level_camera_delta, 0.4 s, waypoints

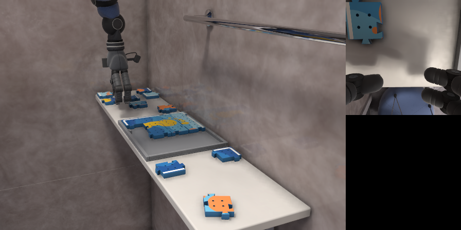R -188 351 1173, 4 100 -4, 34 -5 -94, 53, tips 0 -39 162, 15 37 164, -15 36 163. Base. Camera 403, 0 33 94, 100 0 0

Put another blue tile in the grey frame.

R456510634504502487501t500500500i500500500m500500500 B500500500
